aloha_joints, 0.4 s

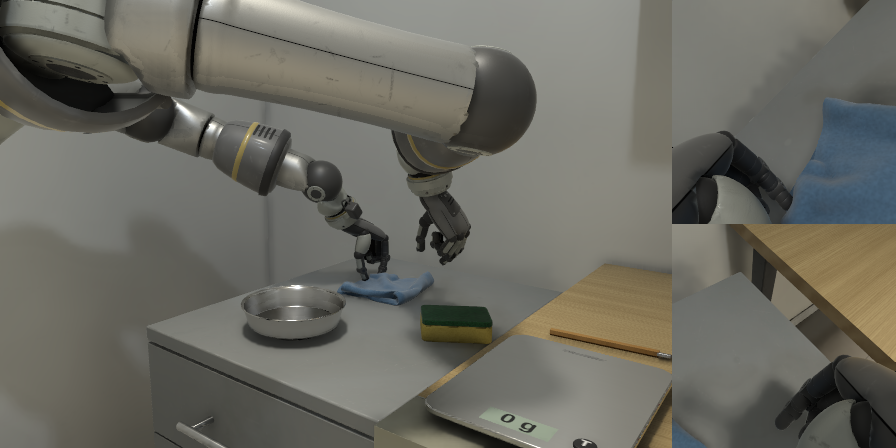R joints 101 45 -85 92 -120 77 -50, 731 -197 812, 15 50 -86, 31 -84 -44, 15, tips 13 19 104, 13 59 105, 5 36 62, -8 34 55, -18 32 50. L joints 103 9 -104 59 55 -40 60, 792 -39 733, -3 -9 -100, -97 22 1, 12, tips 13 -21 104, 13 -55 105, 6 -37 63, -8 -34 56, -18 -33 50. Torso joints 147. Camera -64 -654 1046, 76 62 -20, 63 -77 0
[1.801, 0.160, -1.819, 1.033, 0.953, -0.700, 1.053, 0.15, 0.013, -0.021, 0.104, 0.013, -0.055, 0.105, 0.006, -0.037, 0.063, -0.008, -0.034, 0.056, -0.018, -0.033, 0.050, 1.762, 0.782, -1.480, 1.603, -2.101, 1.337, -0.879, 0.19, 0.013, 0.019, 0.104, 0.013, 0.059, 0.105, 0.005, 0.036, 0.062, -0.008, 0.034, 0.055, -0.018, 0.032, 0.050, 0.147]

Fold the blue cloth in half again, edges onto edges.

[1.797, 0.151, -1.816, 1.010, 0.962, -0.692, 1.037, 0.08, 0.013, -0.025, 0.104, 0.013, -0.053, 0.105, 0.006, -0.037, 0.063, -0.008, -0.034, 0.056, -0.017, -0.033, 0.049, 1.763, 0.782, -1.480, 1.604, -2.101, 1.338, -0.879, 0.19, 0.013, 0.019, 0.104, 0.013, 0.059, 0.105, 0.005, 0.036, 0.062, -0.008, 0.034, 0.054, -0.018, 0.032, 0.050, 0.147]
